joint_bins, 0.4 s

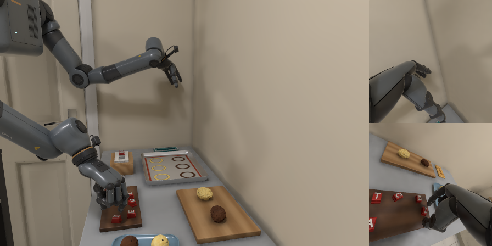R joints 7 58 -66 98 -11 -54 113, 428 -306 57, 0 0 -100, 87 -49 0, 18, tips 17 22 124, 26 71 125, 6 44 74, -13 40 67. L joints 26 11 -11 87 -31 -90 96, 658 322 353, 41 7 -91, -17 -97 -15, 96, tips 17 13 122, 29 -106 123, 6 -107 125, -18 -107 121. Torso joints 945. Camera 548 -963 418, 11 97 -20, 99 -11 1

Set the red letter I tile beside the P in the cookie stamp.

133 122 128 112 129 138 123 49 128 128 128 128 128 128 128 128 128 128 128 128 128 128 128 128 128 128 128 255 128 128 128 128 128 128 128 128 128 128 128 128 128
